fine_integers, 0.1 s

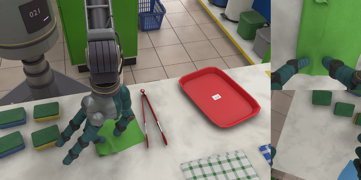R 523 -663 276, 0 0 -100, 34 94 0, 202, tips 0 -119 232, 37 116 235, 0 116 235, -37 116 235. L 756 -276 37, -2 -2 -100, 47 88 -3, 30, tips 0 30 232, 37 -164 207, 0 -28 235, -37 -164 207. Camera 1102 -657 797, -37 58 -72, 85 53 0
52272,-66339,27587,5407,30940,26,20170,0,-11914,23203,3685,11642,23470,0,11643,23469,-3685,11643,23469,75628,-27575,3680,-7622,-30355,363,2953,0,3013,23204,3685,-16442,20653,0,-2770,23468,-3685,-16397,20695

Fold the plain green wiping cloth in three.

52253,-66339,27593,5408,30941,38,20170,0,-11900,23209,3685,11633,23473,0,11633,23473,-3685,11633,23473,75597,-27565,2857,-7657,-30411,298,2977,0,3079,23173,3685,-16376,20659,0,-2816,23484,-3685,-16444,20656
